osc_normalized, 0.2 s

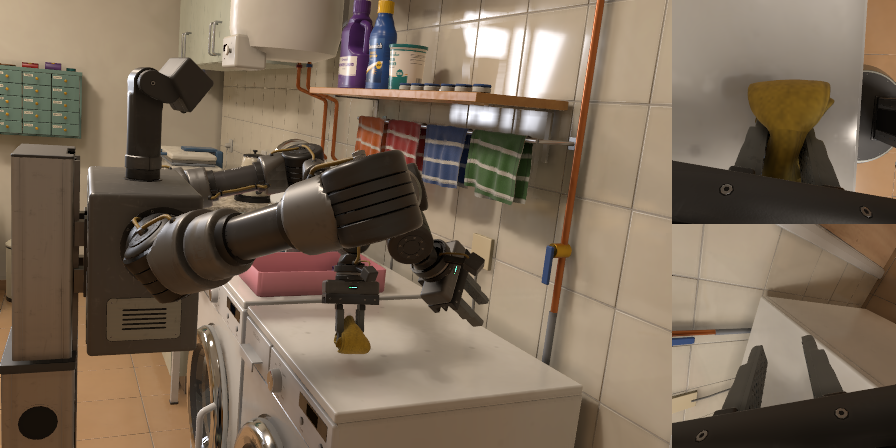R 582 -323 1049, 76 8 -64, -50 -56 -66, 35. L 456 -78 905, -6 -30 -95, -98 18 0, 27. Base. Camera -50 -1242 1375, 36 92 -18, 93 -35 8

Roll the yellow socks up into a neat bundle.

[0.000, 0.000, 0.000, 0.000, 0.000, 0.000, 0.36, 0.020, 0.053, 0.090, -0.001, -0.002, 0.036, 0.33, 0.000, 0.000, 0.000]
